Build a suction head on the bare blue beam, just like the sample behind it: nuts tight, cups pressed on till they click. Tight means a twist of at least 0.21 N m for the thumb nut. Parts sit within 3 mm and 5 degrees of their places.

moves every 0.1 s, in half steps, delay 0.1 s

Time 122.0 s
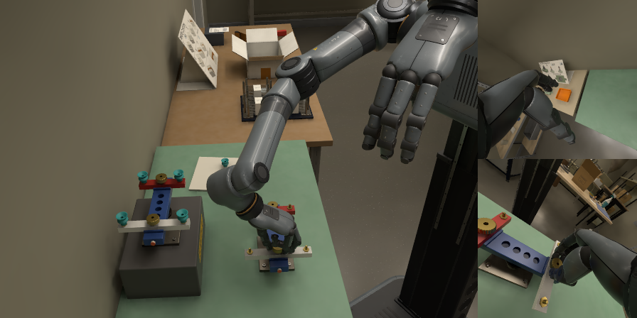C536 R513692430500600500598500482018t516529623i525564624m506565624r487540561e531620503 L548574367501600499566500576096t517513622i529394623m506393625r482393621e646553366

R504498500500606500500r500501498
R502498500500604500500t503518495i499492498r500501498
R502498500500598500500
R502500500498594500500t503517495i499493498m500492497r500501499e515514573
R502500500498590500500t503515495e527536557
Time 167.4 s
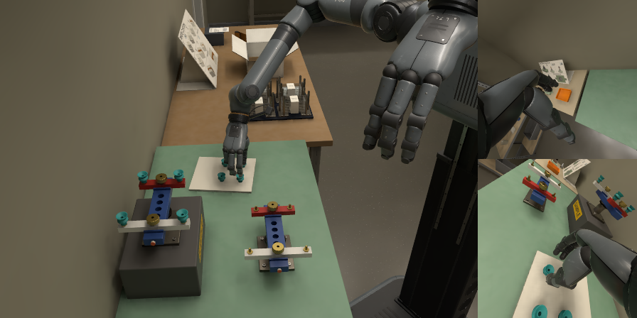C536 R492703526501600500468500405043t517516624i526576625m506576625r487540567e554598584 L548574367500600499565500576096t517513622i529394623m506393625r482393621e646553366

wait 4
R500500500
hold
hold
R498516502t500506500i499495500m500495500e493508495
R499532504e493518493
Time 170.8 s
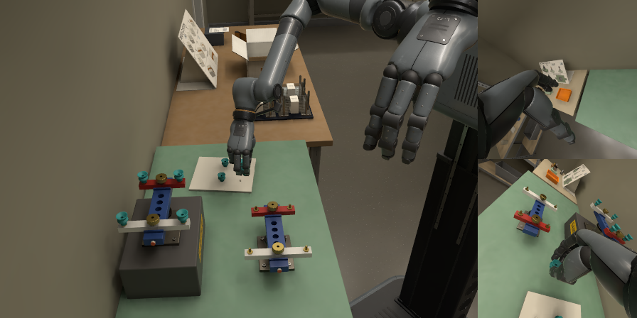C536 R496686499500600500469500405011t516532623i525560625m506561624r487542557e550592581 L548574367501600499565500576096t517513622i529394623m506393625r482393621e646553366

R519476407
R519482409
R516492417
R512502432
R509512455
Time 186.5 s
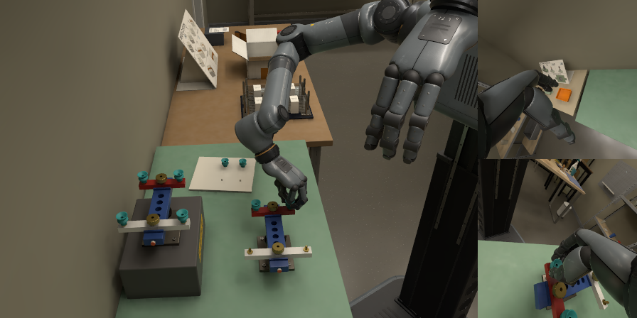C536 R525691468500600500580500440014t516530623i525559625m506561624r486543556e537618558 L548574367500600499565500576096t517513622i529394623m506393625r482393621e646554366

R500490502
R500490500
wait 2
Rt502516495i499491497m500493497
Rt500501500i500499500m500499500
Rt500499500i500501500m500501500
Rt500499500i500501500m500501500
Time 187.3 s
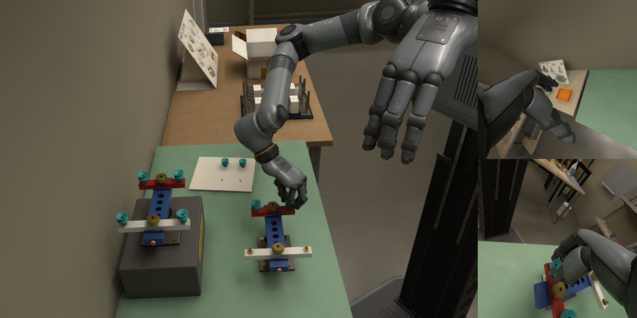C536 R525691468500600500580500440016t516529624i525561625m506562625r486543556e537618558 L548574367501600499565500576096t517513622i529394623m506393625r482393621e646553366

Rt500499499i500501499m500502499
Rt500498499i500502499m500502499
Rt501493499i501510499m500509499r500499504
Rt501488500i502516499m500513500r500498506
Rt501491501i501512500m500510501r500498508
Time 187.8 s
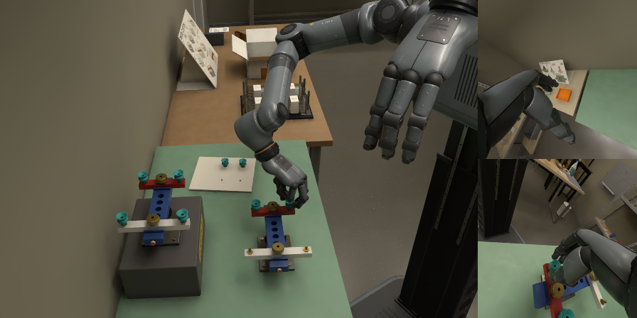C536 R525689468500600500580500440024t516525623i525565625m506566624r487542557e536618558 L548574367500600499565500576096t517513622i529394623m506393625r482393621e646553366

Rt500496500i501505500
Rr500500504
Rt500501500
hold
Rr500500501
R500494500
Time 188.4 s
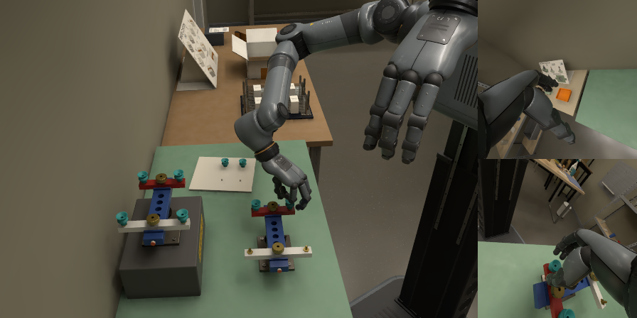C536 R525690468500600500580500440043t517517623i526577624m506576625r487541566e536618558 L548574367501600499565500576096t517513622i529394623m506393625r482393621e646553366

R500484500
R497472510500508500500
R490464530500522500500
R480466553500534500500
R469476578500538500500
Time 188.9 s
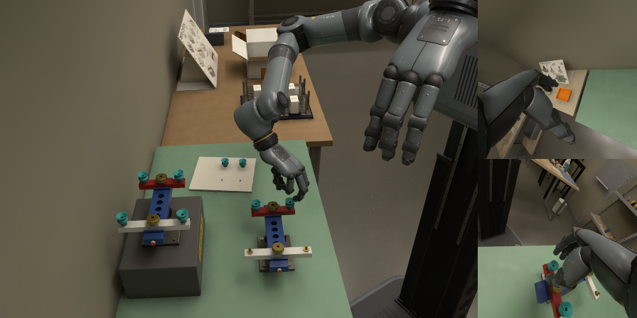C536 R523683472500600500573500432043t517517624i526577624m506576625r487540567e538614562 L548574366501600499565500576096t517513622i529394623m506393625r482393621e646553366

R463488595500538498500
R460500600500540498500e539428556
R458508600502540500500
R460516600502538500500
R460520600500538500500
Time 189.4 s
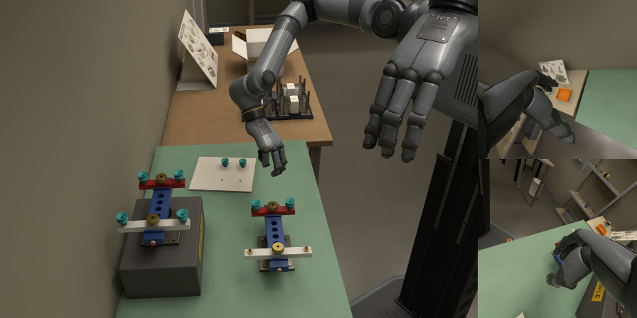C536 R513682498500600500543500410043t517517624i526577624m506576625r487540567e548596579 L548574367500600499566500576096t517513622i529394623m506393625r482393621e646553366

R460524602500538500500
R460528600502538500500
R460532600502540498500
R459536596500540500500
R461542593500538500500
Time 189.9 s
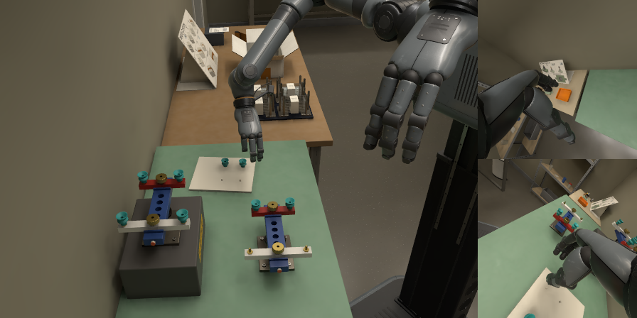C536 R502689526500600500507500400043t517517624i526577624m506576625r487540567e555585584 L548574367500600499565500576096t517513622i529394623m506393625r482393621e646553366

R466546585500528500500
R473548572500514500500
R480546551e494542499
R488536530
R494524513
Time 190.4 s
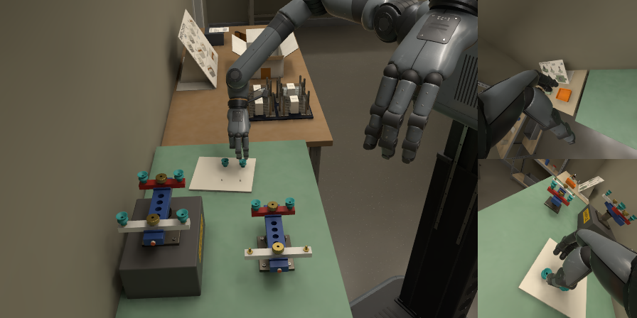C536 R495701545500600499490499401043t517517624i526577624m506576625r487540567e556593585 L548574367500600499565501576096t517513622i529394623m506393625r482393621e646554366

R499512504
R502504500
hold
hold
hold
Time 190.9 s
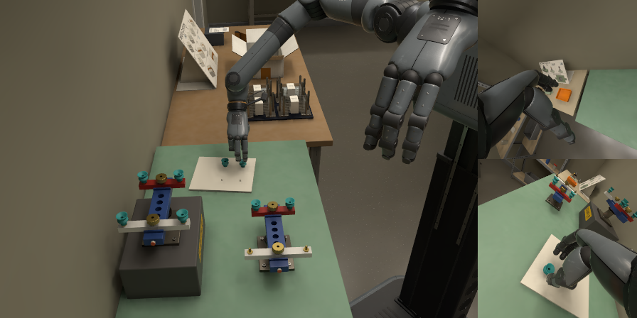C536 R494704546500600500490500401043t517517624i526577624m506576625r487540567e556596585 L548574367500600499565500576096t517513622i529394623m506393625r482393621e646554366

hold
hold
R500500500
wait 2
R500516500t500505500i500495500m500494500
R500532502
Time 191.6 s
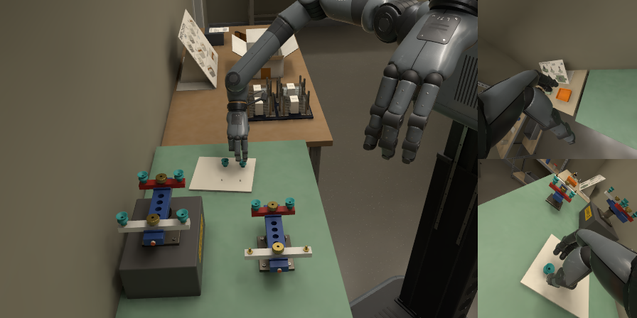C536 R494704546500600500490500401042t517517624i526576624m506576625r487540567e556596585 L548574367500600499565500576096t517513622i529394623m506393625r482393621e646554366

R500532502m500494500
R500524500t500504500i500496500m500494500
R500516500t500504500i500496500m500494500
R500510500t500504500i500496500m500494500
Rt500504500i500496500m500494500
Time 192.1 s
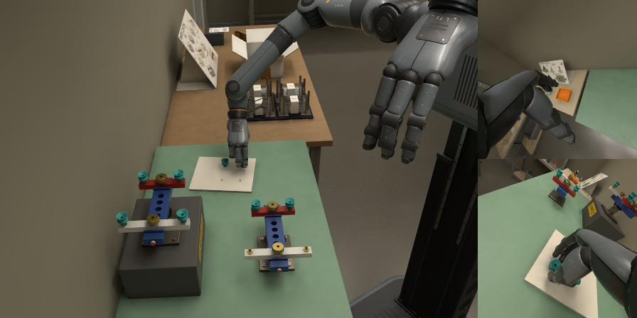C536 R494711546500600500490500400027t517524624i526569624m506566625r487540567e555602584 L548574367501600499565500576096t517513622i529394623m506393625r482393621e646554366

R500502500t500504500i500496500m500494500
Rt500504500i500496500m500494500
Rt500499500i500496500m500499499
Rt500499500i500496500
Ri500496500
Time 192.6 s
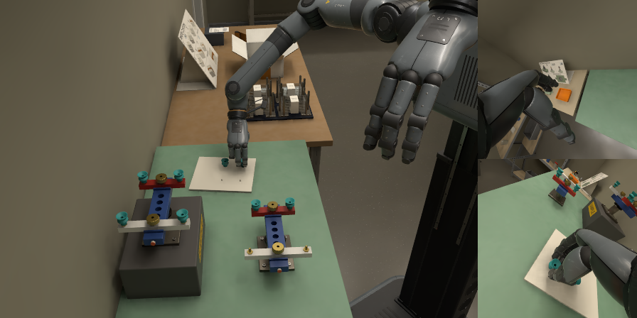C536 R494712546500600500490500400020t517526624i525564625m506561625r487540567e555603584 L548574367500600499565500576096t517513622i529394623m506393625r482393621e646554366

Rt500506499i500499500m500497499
Rt501513497i500496498m500493498r500500498
R500498500t502519495i499493498m500491497r500500497
R500490500t501514496i500494498m500493497
R501480496i499493498m500492497r500500497
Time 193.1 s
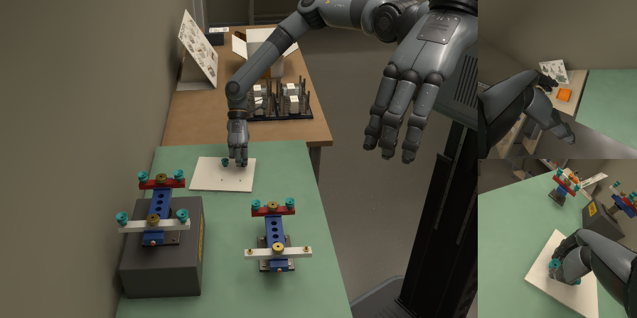C536 R494711546500600500490500400015t517530623i525562624m506560624r487541564e555603584 L548574367501600499565500576096t517513622i529394623m506393625r482393621e646554366

R502462484r500500497
R502446466
R501438443r500500497
R503438425
R503442411
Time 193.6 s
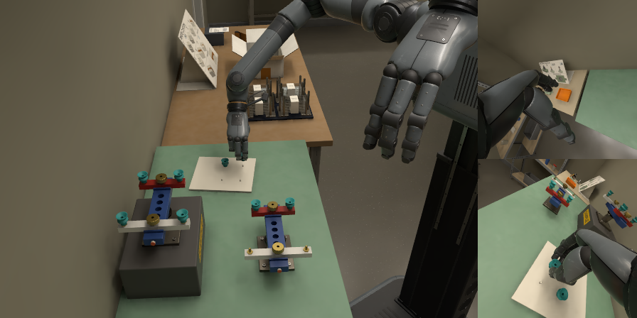C536 R494699537500600500490500401013t517531623i525561624m506559624r487541560e555594585 L548574367501600499565500576096t517513622i529394623m506393625r482393621e646554366

R504450405t500511497r500501497
R504456401
R503462397500500500500
R503466395e476514483
R503470397r500501499e471518477
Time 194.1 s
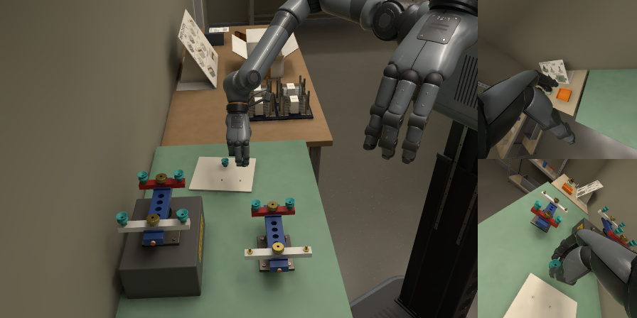C536 R495686510500600500490500401013t517531623i525561624m506559624r487542557e552590582 L548574367501600499565500576096t517513622i529394623m506393625r482393621e646554366

R503474395
R505478393
R505478393
R505482393i500495498
R503484393t500513496i500494498m500492496
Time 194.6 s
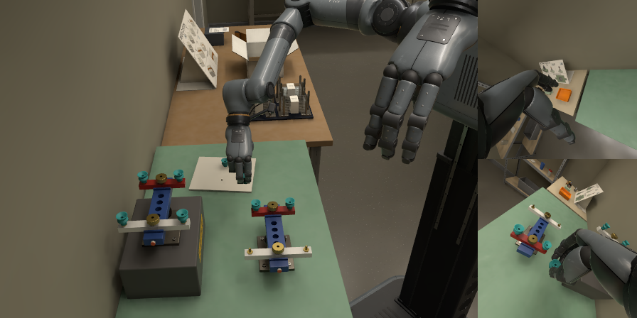C536 R496680481500600500490500401013t517531623i525561624m506559624r486543556e544598574 L548574367500600499565500576096t517513622i529394623m506393625r482393621e646553366

R503486393t500512497i500495498
R505492393t501513496i500494498
R505494391t501515496i499493498m500491496
R503500393t501517495
R503506395i499492498m500490496
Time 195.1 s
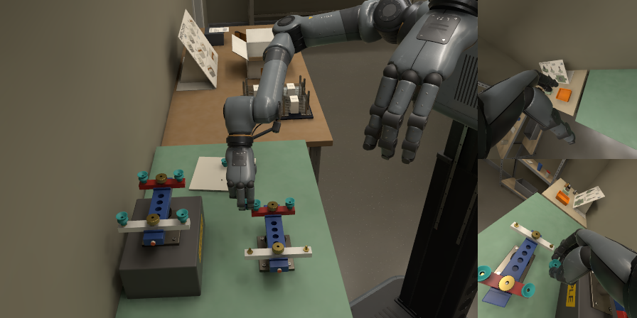C536 R496678451501600500490500401012t517531623i525560624m506559624r486543556e534611557 L548574367501600499565501576096t517513622i529394623m506393625r482393621e646553366

R503514409
R503520425
R502526451
R501526474
R501522492t501513496i500494498m500491496
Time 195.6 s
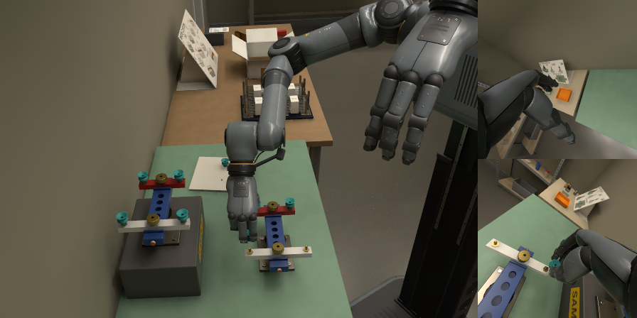C536 R497683430500600501490501401011t517531623i525560624m506558624r486543556e530620538 L548574366501600499565500576096t517513622i529394623m506393625r482393621e646553366

R502518500t500510497i500495498m500493496
R500512502
R498506500e498496498
Rt501512497m500493497
hold
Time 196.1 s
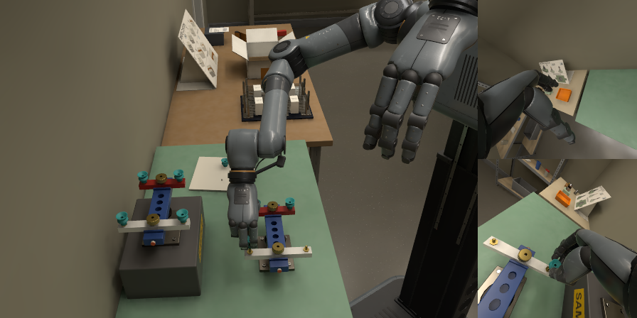C536 R497686430500600500490500401014t516529623i525561624m506559624r486543556e530622536 L548574367500600499565500576096t517513622i529394623m506393625r482393621e646553366

hold
R502500502
hold
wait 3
R500502500
R500504500
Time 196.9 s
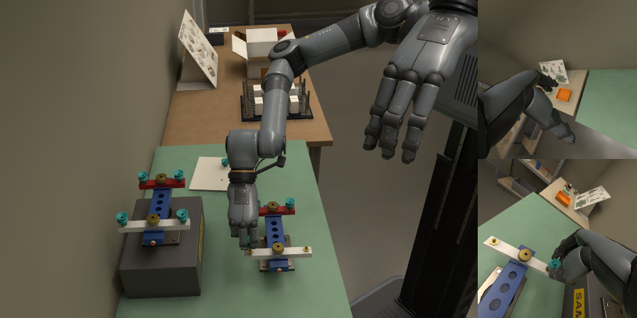C536 R497686430500600500490500401016t517528624i525561624m506559624r486543556e530621536 L548574367500600499565500576096t517513622i529394623m506393625r482393621e646553366

R500508500
R500506498
R498506498
R498504498
R500504498
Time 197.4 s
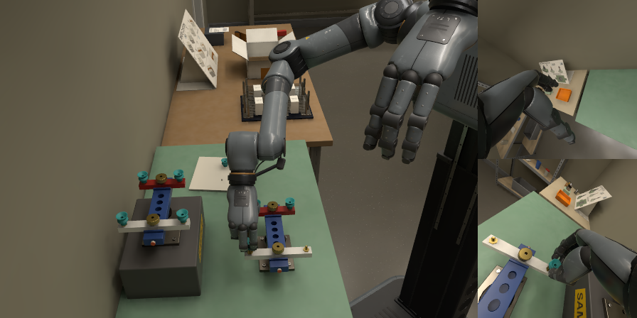C536 R497688430500600500490500401016t517528624i525561624m506559624r486543556e530622535 L548574367500600499565500576096t517513622i529394623m506393625r482393621e646553366

R500506498
R500508500
hold
hold
hold
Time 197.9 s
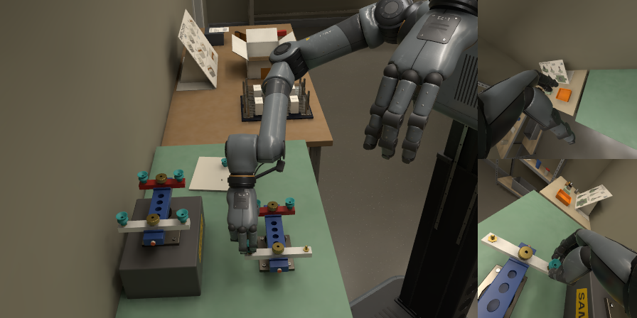C536 R496689430500600500490500401016t517528624i525561624m506559624r486543556e530623535 L548574367500600499565500576096t517513622i529394623m506393625r482393621e646553366

hold
R502508500t502521493i499492497m500489495
R502516500t502522493i499491497m500488495
R500518500t502523493
R502520502t502525492i499489497m500487494
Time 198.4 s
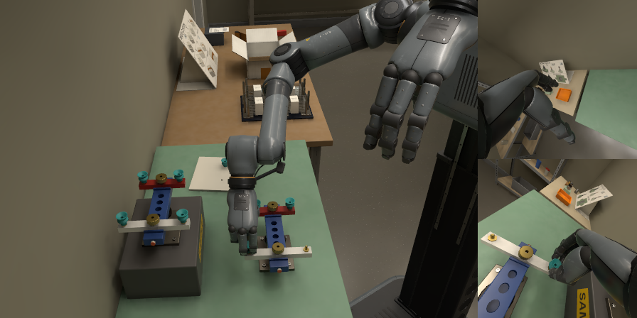C536 R496690430500600500490500401015t517529623i525561624m506559624r486543556e531623534 L548573367500600499565500576096t517513622i529394623m506393625r482393621e646553366

R502524502t503528490i499488496m500486493
R500526502t503531488i499486495m500484492
R502526502
R502522502m500486493
R502514502
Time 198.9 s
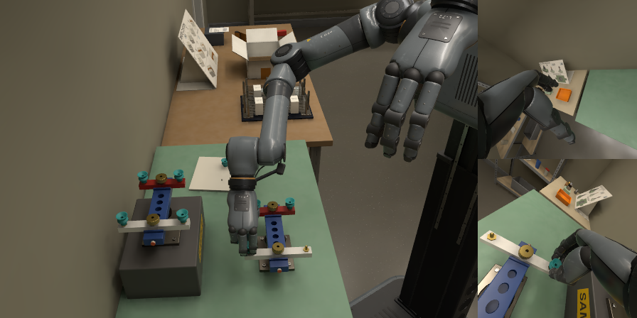C536 R496691429499600499490499401014t516529623i525560624m506558624r486543556e531624534 L549573367500600499566501576096t517513622i529394623m506393625r482393621e646553366

R502504502
R502496500
R502490502
R502490502
hold
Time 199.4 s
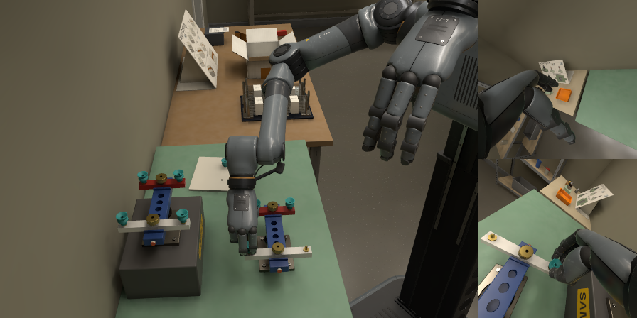C536 R496690430500600500490500401014t516529623i525561624m506559624r486543556e531623535 L547574366501600499565500576096t517513622i529394623m506393625r482393621e646554366

hold
Rt502516496i499493498m500492497
Rt500499500i500499500m500499500
Ri500501500m500501500
R502492500t500499499i500501499m500501499
Rt500499499i500502499m500502499
Rt500499500i500503500m500502500
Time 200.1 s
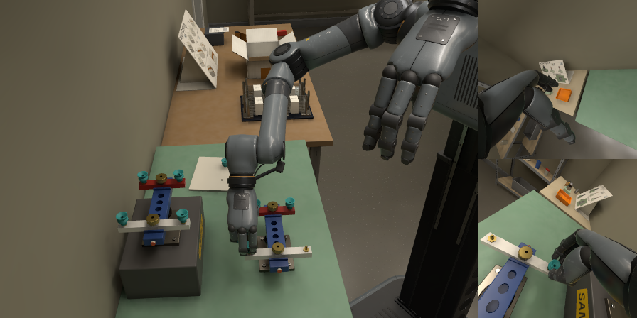C536 R496689429500600500490500401019t516526624i525563624m506561625r486543556e531623535 L548574367501600499565500576096t517513622i529394623m506393625r482393621e646553366

Rt501494500i501509501m500511500r500499504
Rt501490500i501513501m500517499r500498506
Rt501492500i501510500m500513499r500498508
Rt500496500m500506500
Rr500500504
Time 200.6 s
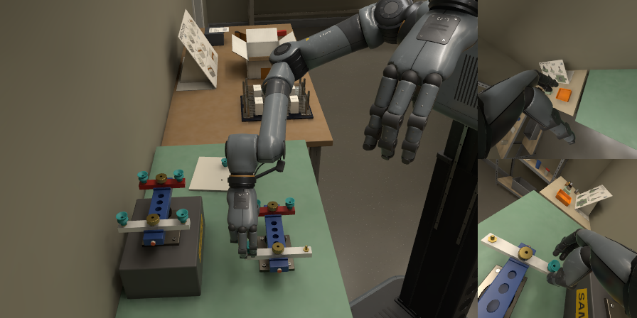C536 R497689430500600500490500401042t517518623i526575625m506577624r487540562e531623535 L548574367501600499565500576096t517513622i529394623m506393625r482393621e646553366

Rm500499500
Rm500499500r500500502
hold
R500494500
R500484500
R499474512
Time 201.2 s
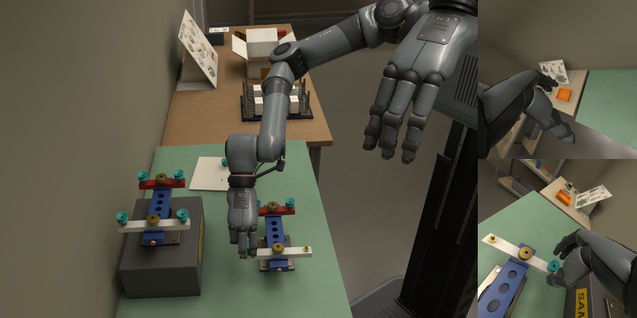C536 R497688430500600500490500401043t517517624i526576624m506577624r487540567e531623535 L548574367501600499565500576096t517513622i529394623m506393625r482393621e646553366

R496466531
R491466556
R488474582
R484484601
R483492607e518456578
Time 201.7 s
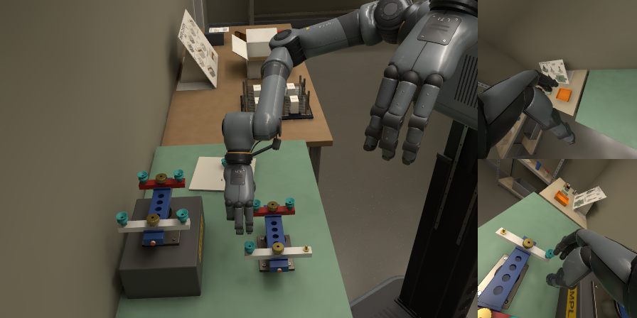C536 R495681444500600500490500401043t517517624i526576624m506577624r487540567e531617546 L548574366500600499565500576096t517513622i529394623m506393625r482393621e646553366

R483500607e521456572
R483504607
R485508607
R483510607502498500500
R483512607
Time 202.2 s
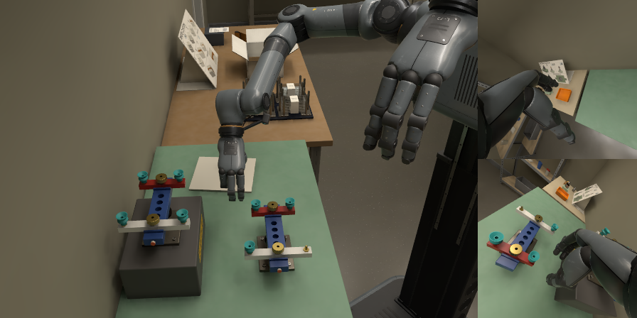C536 R490681473500600500490500401043t517517624i526576624m506577624r487540567e538607566 L548574367500600499565500576096t517513622i529394623m506393625r482393621e646553366

R483514607
R483518607
R483520607
R483520607
R483522605
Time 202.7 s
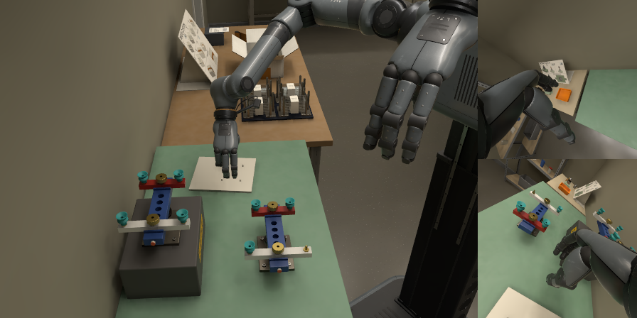C536 R486686503499600500490500400043t517517624i526576624m506577624r487540567e546599577 L548574367500600499565500576096t517513622i529394623m506393625r482393621e646553366

R483526605e516492514
R483528605e511498511
R481530605e511508509
R484534601e504520503
R485536593
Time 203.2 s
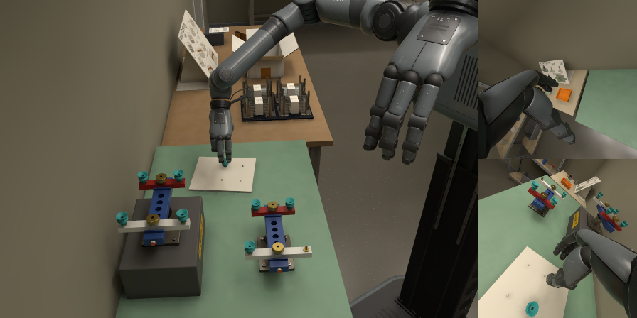C536 R481693531500600500491500400043t517517624i526576624m506577624r487540567e551598581 L548573367500600499565500576096t517513622i529394623m506393625r482393621e646554366

R489542578
R491538558
R494532535
R496522517
R499510504
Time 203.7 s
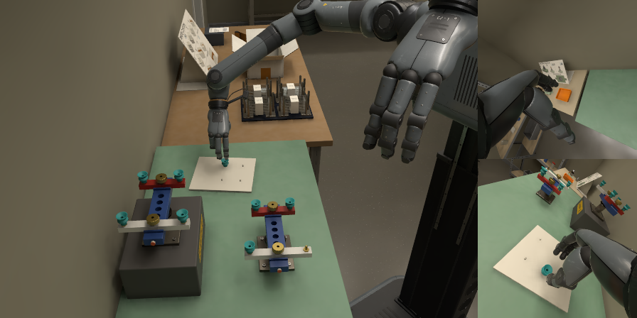C536 R479702548500600500491500400043t517517624i526576624m506577624r487540567e551606580 L548574367500600499565500576096t517513622i529394623m506393625r482393621e646554366

R500504500500500500500
hold
hold
R500500500
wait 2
R502516500t500505500i500496500m500495500
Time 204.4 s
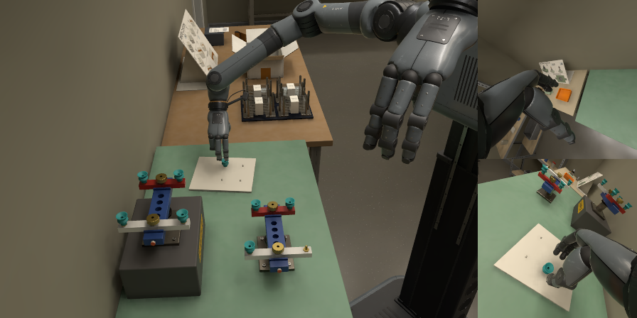C536 R479703548500600500491500400043t517517624i526576624m506577624r487540567e551607580 L548574367501600499565500576096t517513622i529394623m506393625r482393621e646554366

R502532500
R502534500t500505500i500496500m500495500
R500526502t500504500i500496500m500495500
R500518500t500504500i500496500m500495500
R500510500t500504500i500496500m500495500
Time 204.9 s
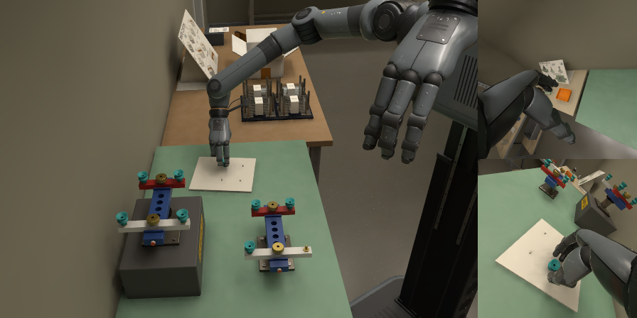C536 R479711548500600500491500400031t517522624i526571624m506570624r487540567e550613578 L548574367501600499565500576096t517513622i529394623m506393625r482393621e646554366

Rt500504500i500496500m500495500
R500500500t500504500i500496500m500495500
Rt500504500i500496500m500495500
Rt500504500i500496500m500495500
Rt500499500i500496500m500500499
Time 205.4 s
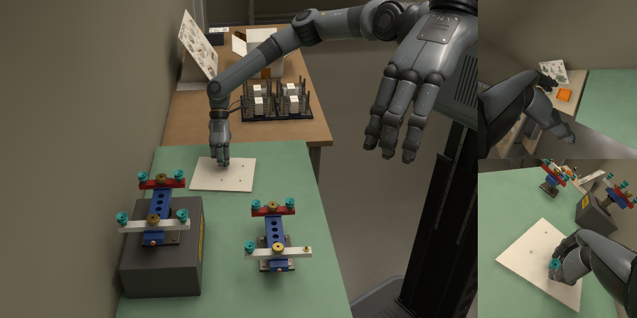C536 R479711548500600500491500400020t517527624i525565624m506563625r487540567e550614577 L548574367500600499565500576096t517513622i529394623m506393625r482393621e646554366

Ri500498500m500501500
Rt501508498i500498499m500496498r500500499
Rt501516496i500496499m500493498r500500497
Rt501511498i500497499m500495499
R502492500t501510497i500495498m500494498r500500497
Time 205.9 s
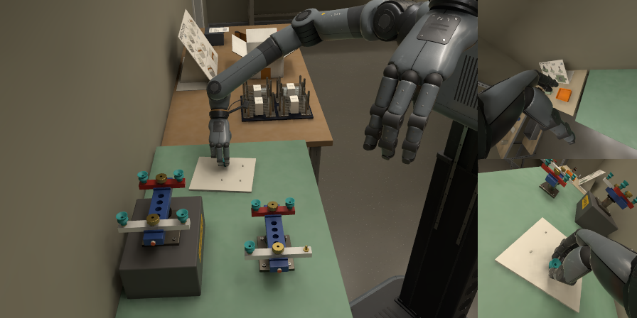C536 R479711548500600500491500400016t517530623i525564625m506562624r487540565e550614577 L548574367500600499565500576096t517513622i529394623m506393625r482393621e646554366

R503480496500496500500t501510497i499493498m500493497r500500497
R508464483500486500500t501511497r500500497
R516454466500476500500m500493497r500500497
R525448444500470500500t500511497r500500497e495460505
R533448425500468500500
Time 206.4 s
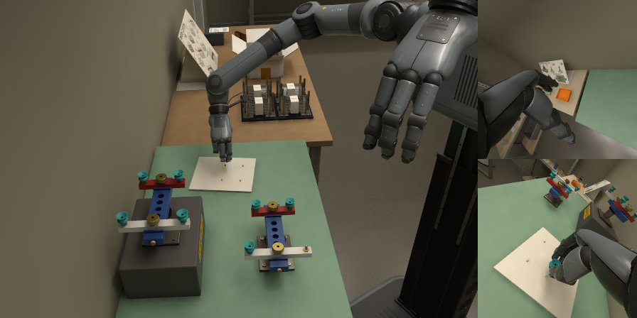C536 R482703543500600500504500400014t517531623i525562624m506560624r487540560e550609579 L548574367501600499565500576096t517513622i529394623m506393625r482393621e646554366

R538450415500466500500r500501498
R541458410500466498500r500501498
R541460408500468498500t501512497
R541466408498468500500r500501499
R541470406498468500500e482502482
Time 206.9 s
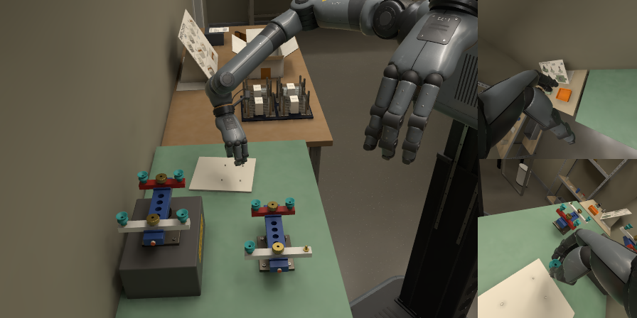C536 R492691519500600501534501406013t517531623i525562624m506560624r487541557e548602579 L548574367501600499565500576096t517513622i529394623m506393625r482393621e646553366

R543472404500468498500
R543472404500468500500
R543476404498468500500
R543478404498468500500
R543480404500468500500i500494498m500493497r500501499
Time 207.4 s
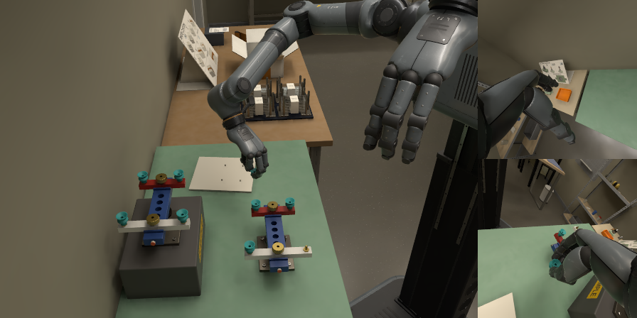C536 R503684493500600500561500421013t517532623i525562624m506560624r487542557e543606572 L548574367501600499565500576096t517513622i529394623m506393625r482393621e646553366

R543480404500468500500t500511497e465524442
R542482402500468500500
R542484402498468500500t501513496m500492497
R544488402498468500500t501512496m500493497
R544488402500470500500t501514496m500492497
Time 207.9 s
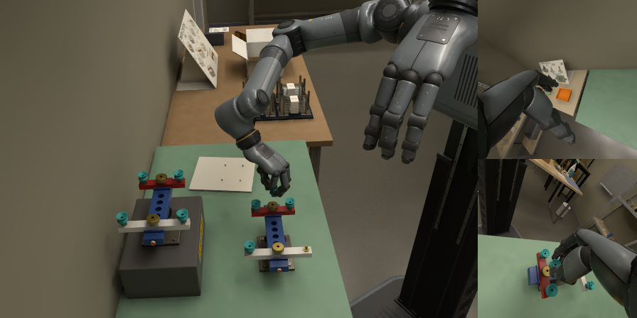C536 R515680466500600500582500443012t517532623i525561624m506560624r486543556e534614555 L548574367501600499565500576096t517513622i529394623m506393625r482393621e646553366

R544492402500470500500t501515495i499493498m500491496
R543496404498472500500t501516495i499492498
R543502406498478500500t501517495m500490496
R538510417500488500500e496510418
R532516432
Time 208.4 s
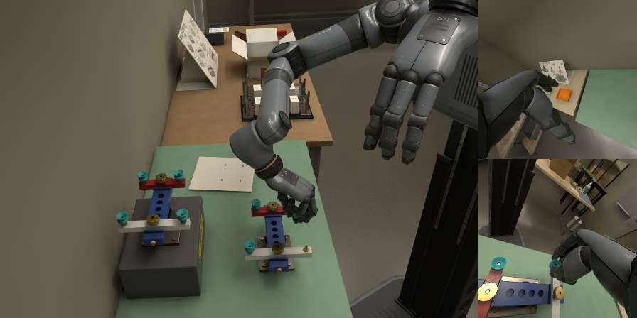C536 R526679439500600500594500465011t517532623i525561624m506560624r486543556e529620530 L548574367501600499565500576096t517513622i529394623m506393625r482393621e646553366

R521520455
R513522474
R505520489t501513496i500494498m500491496
R500518498t501510497i500495498m500493497
R500512500
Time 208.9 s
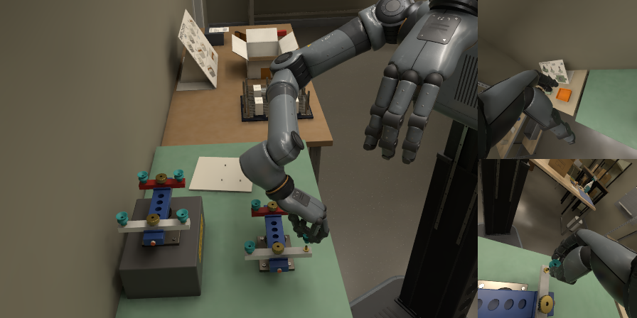C536 R530684430500600501594500465012t517532623i525561624m506560624r486543556e530623519 L548574367500600499565500576096t517513622i529394623m506393625r482393621e646553366

R500506500
hold
hold
R500500502
hold
hold
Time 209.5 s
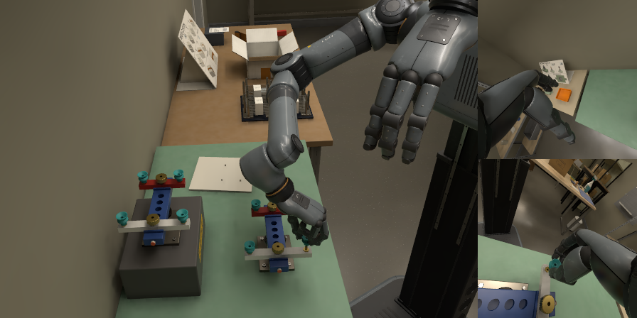C536 R530686430500600500594500465015t517529624i525562624m506560624r486543556e530624519 L548574367500600499565500576096t517513622i529394623m506393625r482393621e646553366

hold
R500500500
R498502500
R498506502
R500508502
R502506500
R502506498
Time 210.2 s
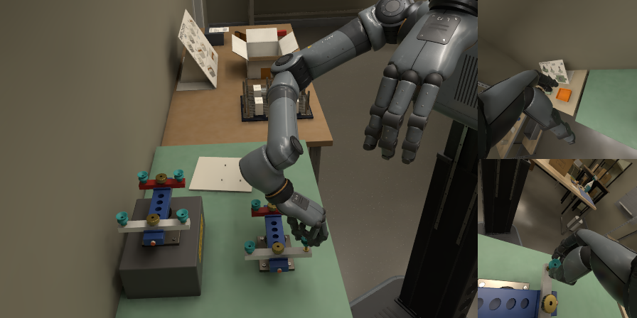C536 R530687431500600500594500465016t517529624i525562624m506560624r486543556e530624519 L548574367500600499565500576096t517513622i529394623m506393625r482393621e646553366

R501506496
R502504498
R502504500
R500506502
R500506500
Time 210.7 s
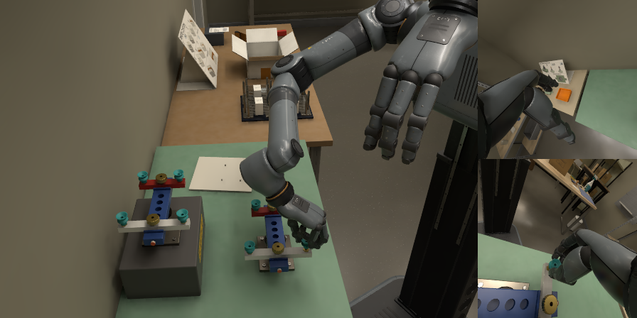C536 R530689430500600500594500465016t517529624i525562624m506560624r486543556e531625518 L548574367500600499565500576096t517513622i529394623m506393625r482393621e646553366

Rt500514496
hold
hold
R500508502t501520494i499491498m500490496
R500516502t501522493i499491497m500489495
